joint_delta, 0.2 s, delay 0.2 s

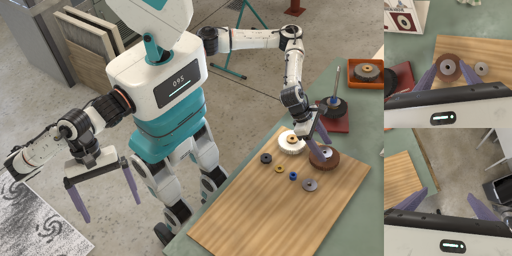R joints 145 81 -101 113 98 -115 54, 367 -443 339, 31 -14 -94, -42 -91 0, 128. L joints 84 47 -90 103 55 -80 80, 578 260 81, 47 17 -87, 34 -94 0, 73. Torso joints 384. Camera 982 -548 1166, -57 39 -72, 68 72 -15

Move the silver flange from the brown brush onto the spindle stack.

R501500499500500500500500 L485501496499485513506500
